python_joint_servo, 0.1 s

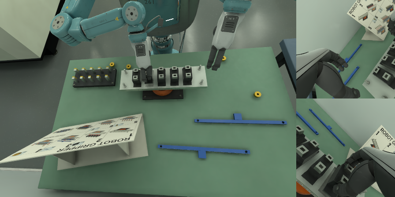R joints 87 27 -78 122 46 -99 84, 476 -55 145, 0 1 -100, 100 4 0, 48, tips 16 15 125, 21 78 126, 4 78 125. L joints 91 51 -59 124 68 -91 51, 492 181 243, 0 0 -100, -97 26 0, 63, tips 15 -8 125, 22 -86 125, 5 -85 125. Torso joints 248. Base. Camera 808 22 678, -36 -13 -92, -2 99 -13
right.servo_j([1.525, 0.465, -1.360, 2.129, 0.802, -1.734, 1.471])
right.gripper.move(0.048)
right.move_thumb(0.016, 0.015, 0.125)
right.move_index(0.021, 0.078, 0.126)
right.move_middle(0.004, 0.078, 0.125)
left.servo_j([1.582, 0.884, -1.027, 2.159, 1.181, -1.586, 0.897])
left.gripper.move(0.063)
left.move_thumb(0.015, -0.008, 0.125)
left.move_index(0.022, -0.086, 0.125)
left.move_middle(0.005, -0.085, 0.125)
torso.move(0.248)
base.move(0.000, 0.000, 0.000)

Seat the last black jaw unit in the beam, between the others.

right.servo_j([1.503, 0.444, -1.390, 2.106, 0.763, -1.744, 1.506])
right.gripper.move(0.033)
right.move_thumb(0.017, 0.042, 0.118)
right.move_index(0.020, 0.060, 0.122)
right.move_middle(0.004, 0.068, 0.123)
left.servo_j([1.582, 0.885, -1.026, 2.160, 1.182, -1.585, 0.897])
left.move_middle(0.005, -0.086, 0.125)
